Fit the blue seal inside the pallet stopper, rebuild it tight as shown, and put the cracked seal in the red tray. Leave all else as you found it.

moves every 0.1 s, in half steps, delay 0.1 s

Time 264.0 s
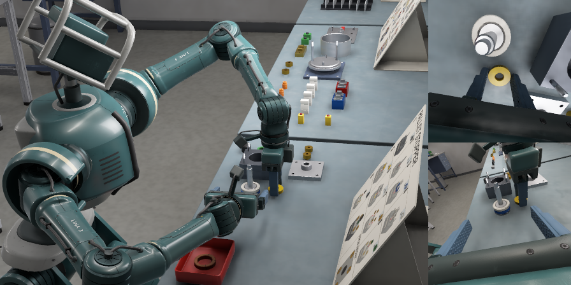C527 R503716611522529593597501477105e440690505 L524731635500600499524501597037e499654702

hold
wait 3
L500488500e499502502
L501476498
L499462497
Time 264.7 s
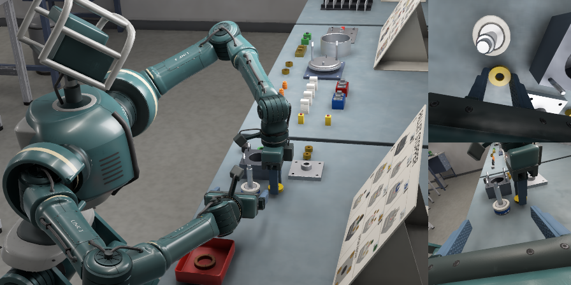C527 R503716611522529593597501477105e440691505 L524728635500600498524502597037e499653703

L499454497
L501452498
L501452498
L501450498
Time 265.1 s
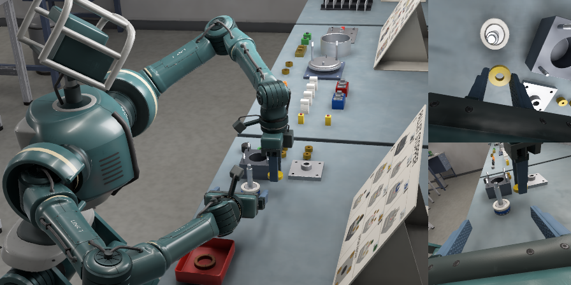C527 R503716611522529593597501477105e440691505 L524718635500600498524501597037e497649703

L498450499
L496452500
L491456500e492488503
L474472498
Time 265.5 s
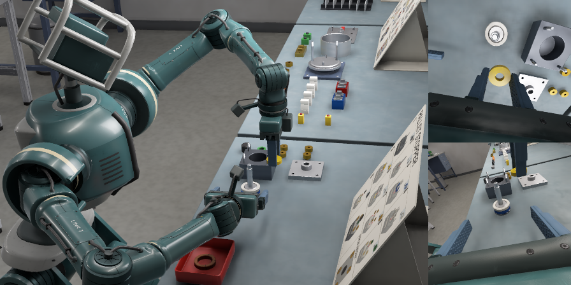C527 R503716611522529593597501477105e440691505 L523707635500600499524501597037e495645703

L455488495
L449496494
L452498494
L458502494
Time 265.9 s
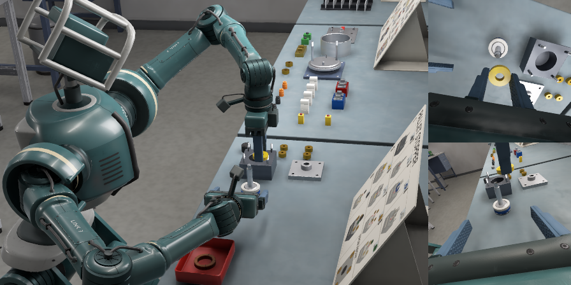C527 R503716611522529593597501477105e440691505 L512706633500600499524501597037e492642705

L467506494
L481512497
L494516499
L499518502e508512502
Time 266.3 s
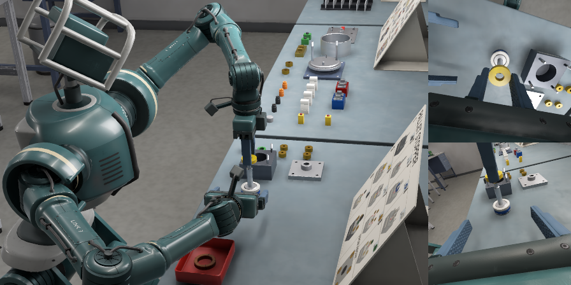C527 R503716611522529593597501477105e440691505 L508708633500600499524501597037e492642705

L501516503
L502514501
L500510500
L500506500
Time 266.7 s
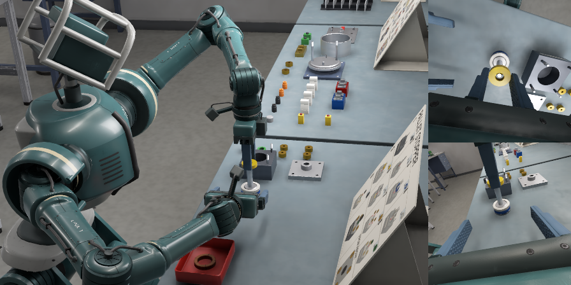C527 R503716611522529593597501477105e440691505 L508711633500600499524501597037e493644705

hold
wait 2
L502502501
L502504501
L500506500
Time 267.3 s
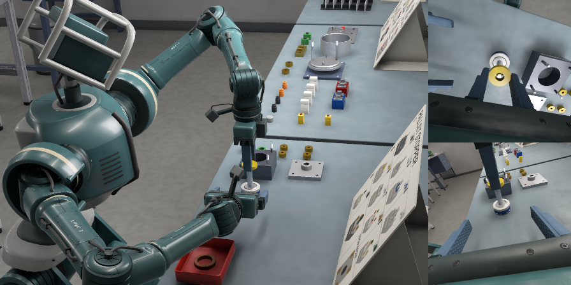C527 R503716611522529593597501477105e440691505 L508711633500600499524501597037e493644705

L498508499
L500508500
L500508500
L500510500
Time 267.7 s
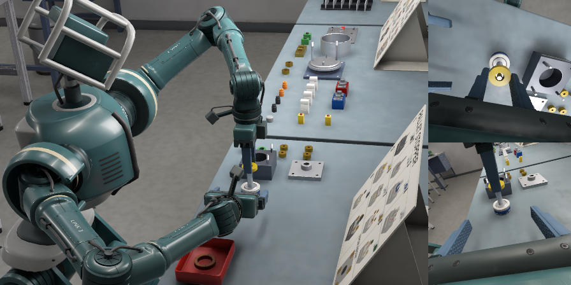C527 R503716611522529593597501477105e440691505 L508713633500600499524501597037e494644705

L500512500
L500516500
L500520500
L502522501
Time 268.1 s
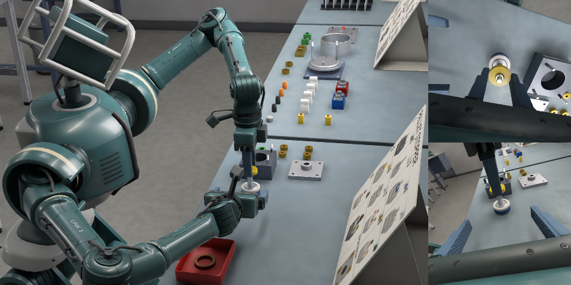C527 R503716611522529593597501477105e440691505 L508716633500600499524501597037e494645705

L502524501
L500522500
L500520500
L500518500
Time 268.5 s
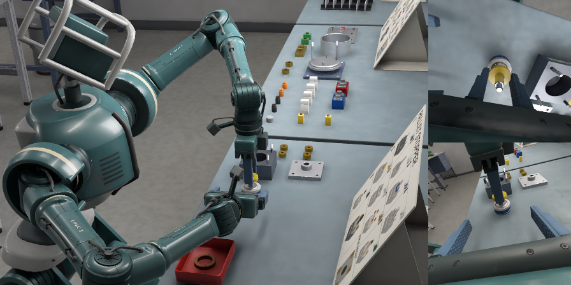C527 R503716611522529593597501477105e440691505 L508721633500600499524501597037e495647704

L498516499
L498512499
L501510498
L501508498
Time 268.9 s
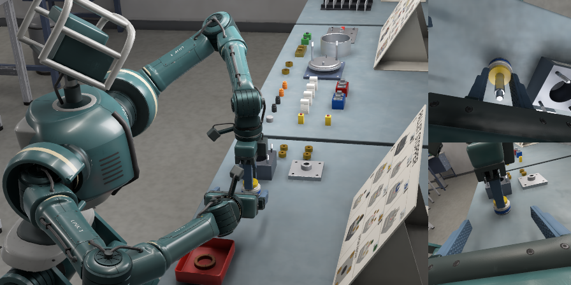C527 R503716611522529593597501477105e440691505 L508724633500600499524501597037e496648703

hold
L500504500
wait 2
L500504500500500500514
L500504500500500500507
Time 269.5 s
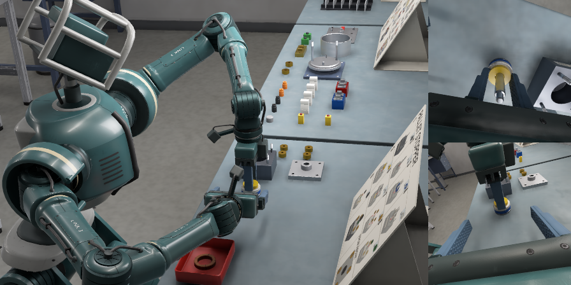C527 R503716611522529593597501477105e440691505 L508725633500600499524501597038e496648703

hold
hold
L500496500
L502492501e501504503
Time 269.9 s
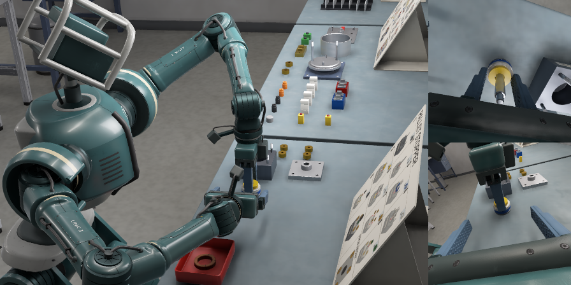C527 R503716611522529593597501477105e440691505 L508725633500600499524501597044e496648703

L502486501500500500490
L500482500
L498480499
L500480500
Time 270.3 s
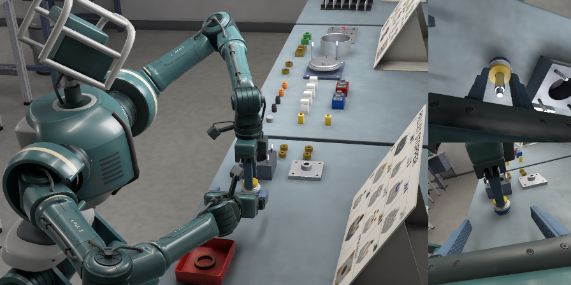C527 R503716611522529593597501477105e440690505 L508722633500600499524501597037e496647704

L500482500500500500496
L500486500
L500490500
hold
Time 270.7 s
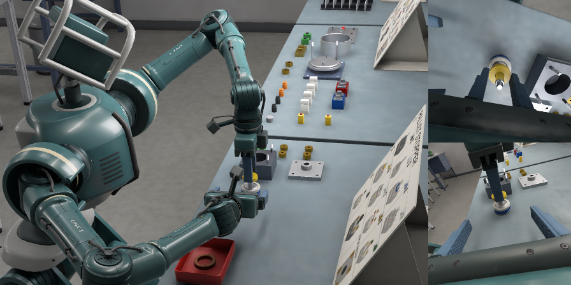C527 R503716611522529593597501477105e440691505 L508718633500600499524501597037e495646704

hold
L500502500500500500490
hold
hold
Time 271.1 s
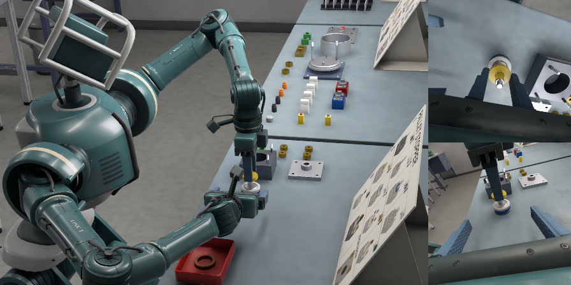C527 R503716611522529593597501477105e440691505 L508718633500600499524501597037e495646704

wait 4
L500502500
L500508500
L500514500
L500516500
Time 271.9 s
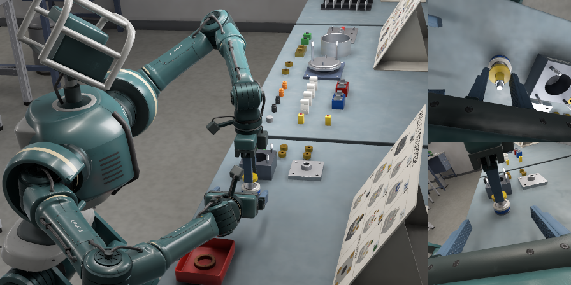C527 R503716611522529593597501477105e440690505 L508720633500600499524501597037e495646704

L500518500
L500518500
L500514500
L500510500
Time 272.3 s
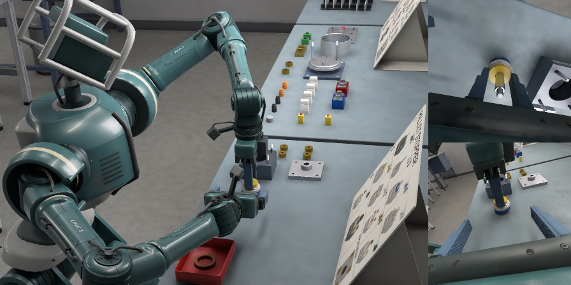C527 R503716611522529593597501477105e440690505 L508724633500600499524501597037e496648703

L500506500
L500504500
L500506500
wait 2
L500506500500500500514
L500506500500500500509
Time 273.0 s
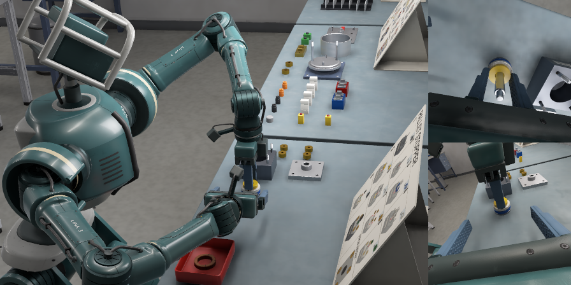C527 R503716611522529593597501477105e440691505 L508724633500600499524501597037e496648703

hold
hold
L500498500
hold
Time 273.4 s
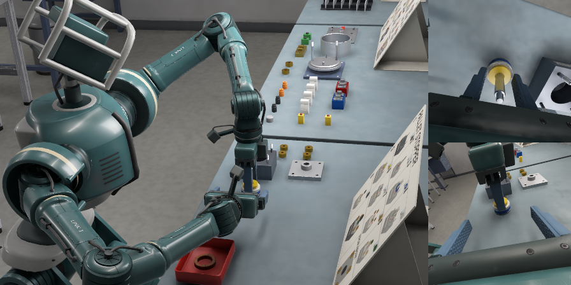C527 R503716611522529593597501477105e440691505 L508725633500600499524501597046e496648703

hold
L500496500
L500492500
L500486500
L500482500
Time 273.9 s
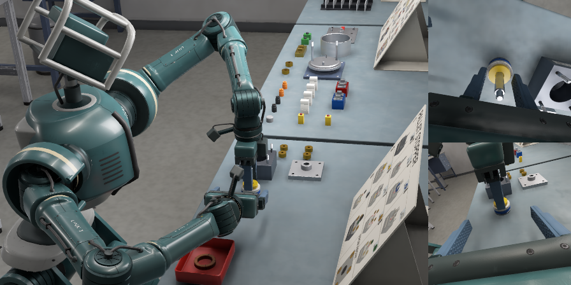C527 R503716611522529593597501477105e440690505 L508723633500600499524501597046e496647703

L499480502
L499482502e497500505
L500486500
L499490502
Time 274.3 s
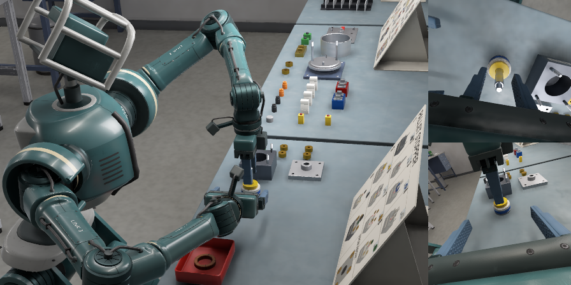C527 R503716611522529593597501477105e440691505 L508719633500600499524501597046e495647704

hold
L500498500
L500500500500500500460
L500500500500500500460
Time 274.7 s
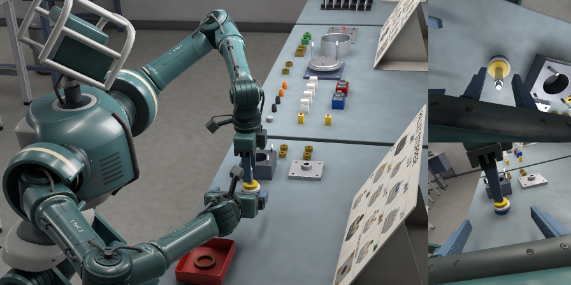C527 R503716611522529593597501477105e440691505 L508718633500600499524501597043e495646705

L500500500500500500460
L500500500500500500466
hold
L500500500
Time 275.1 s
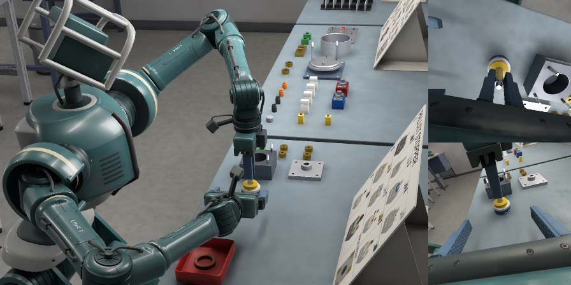C527 R503716611522529593597501477105e440691505 L508718633500600499524501597013e495646705

hold
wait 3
L502492501
L503482499
L501470498
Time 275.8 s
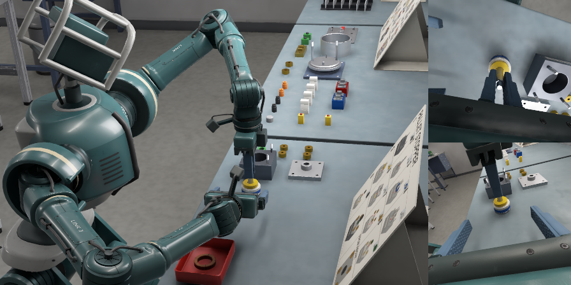C527 R503716611522529593597501477105e440691505 L508717633500600499524501597013e494645705

L498462499
L500458500
L501458498
L498460499
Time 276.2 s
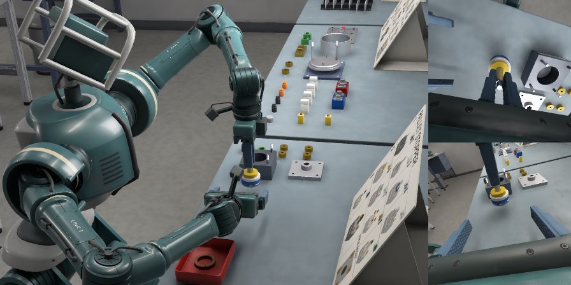C527 R503716611522529593597501477105e440691505 L508708633500600499524501597013e492642705

L499458502
L502460510e493496510
L507464521
L511478541
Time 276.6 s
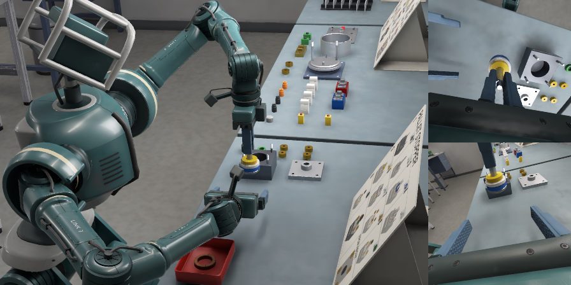C527 R503716611522529593597501477105e440691505 L509700636500600499524501597013e490641707

R501500503 L511492557
R504502515 L515498564
R509504531 L517500564
R513508549 L517498564
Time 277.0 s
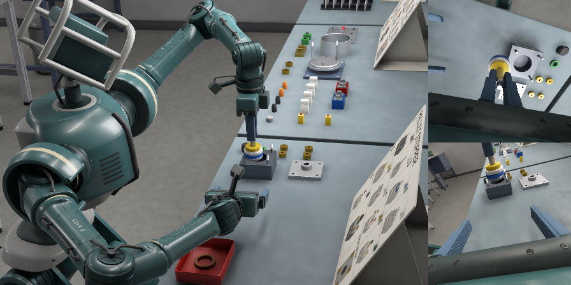C527 R504717614522529593597501477105e443691507 L512699649500600499524501597013e486644719

R515512564e550492539 L514498561e483526547
R515514568 L511498550
R516514571 L509500536
R517514569 L504498518
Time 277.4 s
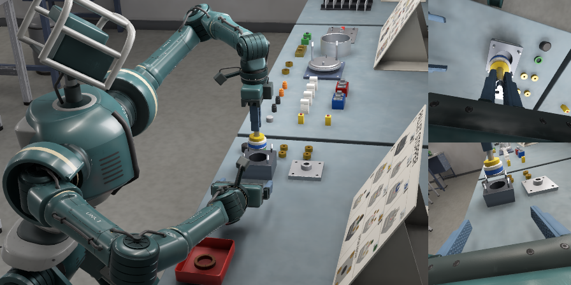C527 R507720629521529593597501477105e454690516 L514698660500600499524501597013e482648727

R518512570
R517514569
R516514566
R514512556
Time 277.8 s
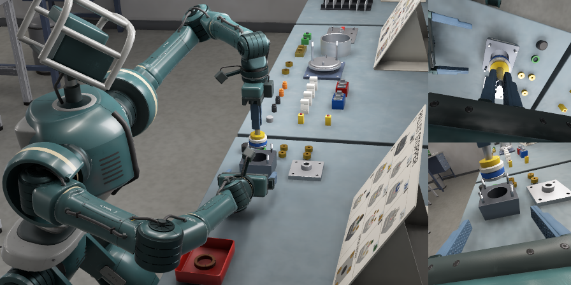C527 R511723645521529593597501477105e464691529 L515698661500600499524501597013e482648727

R511510544
R509508536
R507508530500500500493
R506508523 L500500500
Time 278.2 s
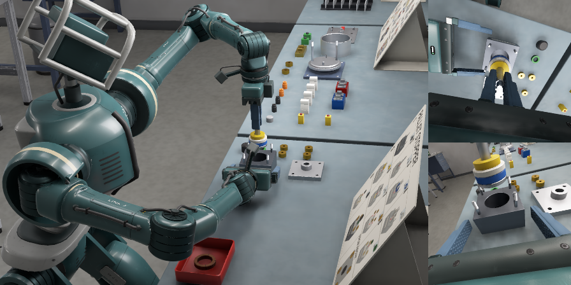C527 R514725653521529593597501477102e468692537 L515698661500600499524501597013e482648727

R504504518
hold
hold
hold
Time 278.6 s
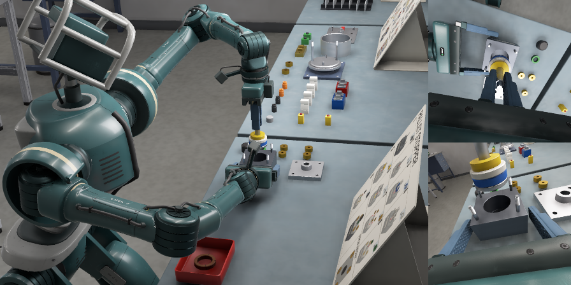C527 R514725655521529593597501477098e469692539 L515698661500600499524501597013e482648727

R500500500500500500460
R500500500500500500460
R500500500500500500460
R500500500500500500460
R500500500500500500490
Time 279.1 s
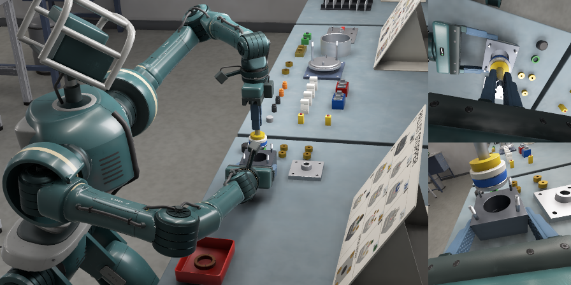C527 R514725655521529593597501477084e469692539 L515698661500600499524501597013e482648727

R500500500500500500490
R500500500500500500490
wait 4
L500502500
L499508502
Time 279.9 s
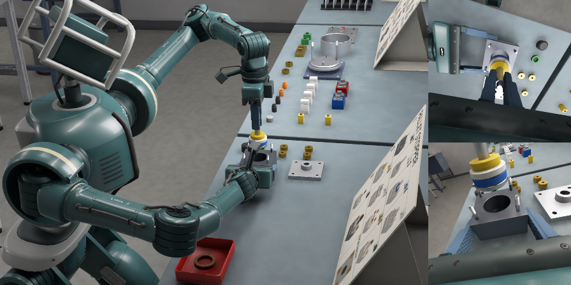C527 R514725655521529593597501477084e469692539 L515699661500600499524501597013e482649727

L499514502
L499518502
L500518500
L500518500
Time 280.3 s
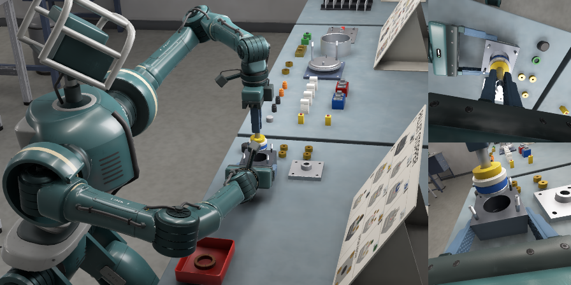C527 R514725655521529593597501477084e469692539 L514702661500600499524501597013e482650728

L500516500
L500516500
L500512500
L497510501
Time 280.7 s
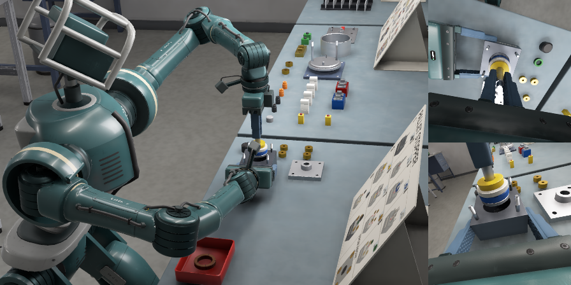C527 R514725655521529593597501477084e469692539 L514706661500600499524501597013e483651728

hold
L500500500
hold
hold
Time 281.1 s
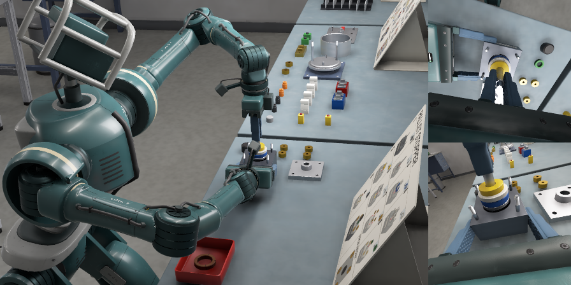C527 R514725655521529593597501477084e469692539 L514707661500600499524501597013e483651728

L500500500
hold
L500502500
L500502500
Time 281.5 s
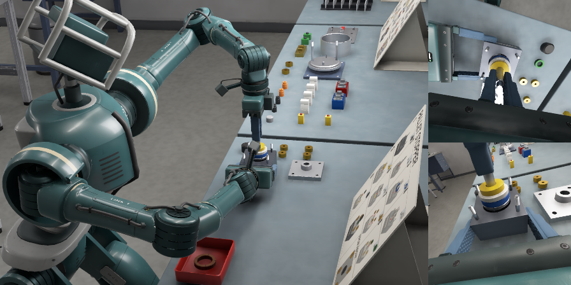C527 R514725655521529593597501477084e469692539 L514707661500600499524501597013e483651728

L500504500
L500504500
L500504500
L500504500
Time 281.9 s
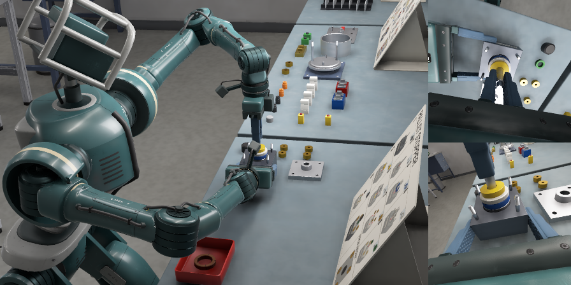C527 R514725655521529593597501477084e469692539 L514708661500600499524501597013e483651728

L500506500
L498506499
L498504499
L500504500
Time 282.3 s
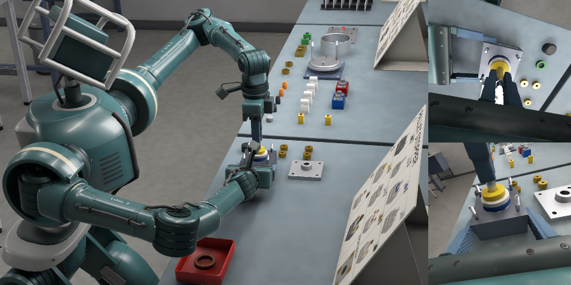C527 R514725655521529593597501477084e469692539 L514710661500600499524501597013e483652728

L501504498
hold
L500500500
hold
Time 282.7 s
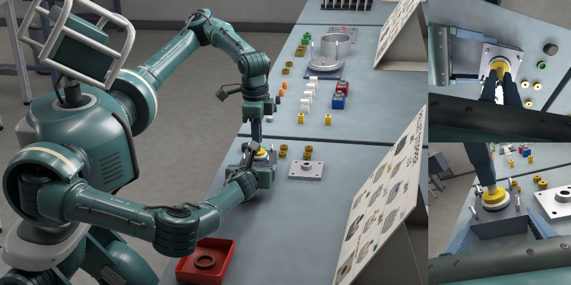C527 R514725655521529593597501477084e469692539 L514710661500600499524501597013e483652728

hold
hold
L500500500
L500502500
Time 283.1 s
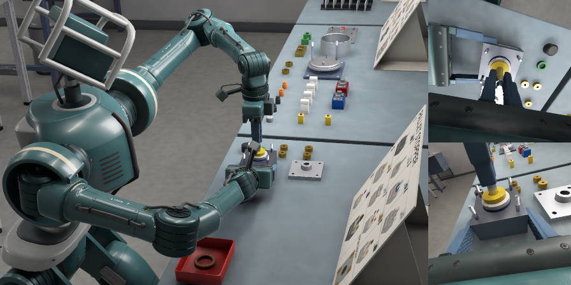C527 R514725655521529593597501477084e469692539 L514711661500600499524501597013e483652728

L500504500
L500506500
L500508500
L500508500
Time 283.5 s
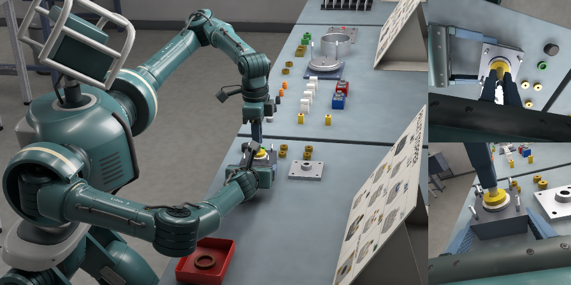C527 R514725655521529593597501477084e469692539 L514712661500600499524501597013e484652728

L500508500
L500508500
L500508500
L500508500
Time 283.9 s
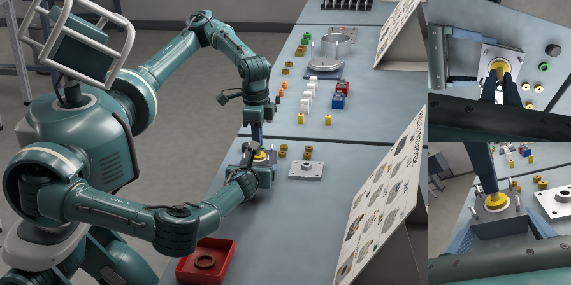C527 R514725655521529593597501477084e469692539 L514714661500600499524501597013e484653728

L500508500
L500506500
L500504500
L500504500e496490498
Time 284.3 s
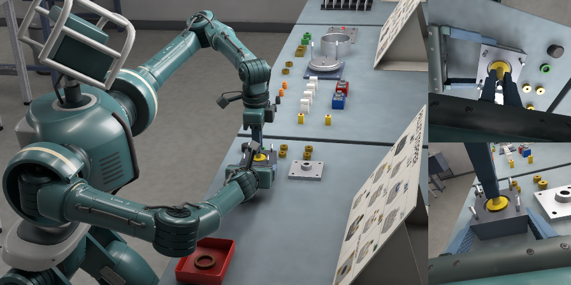C527 R514725655521529593597501477084e469692539 L514716661500600499524501597013e484653728

hold
hold
hold
L499504502500500500529
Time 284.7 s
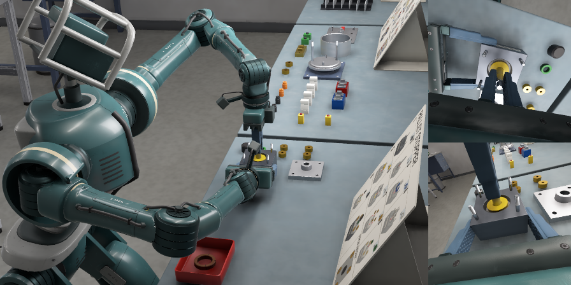C527 R514725655521529593597501477084e469692539 L514716661500600499524501597013e484652728

hold
hold
L500500500
hold
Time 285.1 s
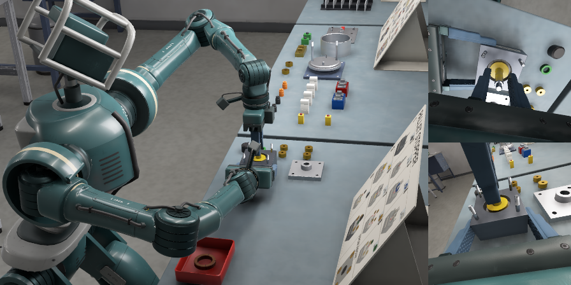C527 R514725655521529593597501477084e469692539 L514716661500600499524501597040e484652728

hold
hold
hold
L501490498
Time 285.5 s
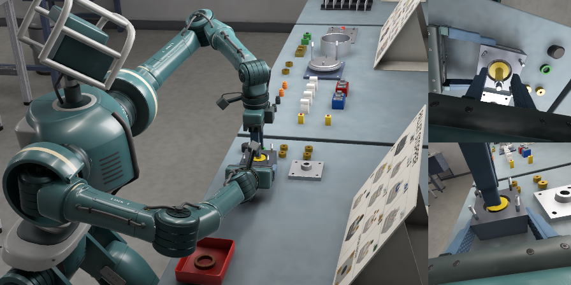C527 R514725655522529593597501477084e469692539 L514716661500600499524501597042e484652728

L501478498
L498468499
L500460500
L512454499
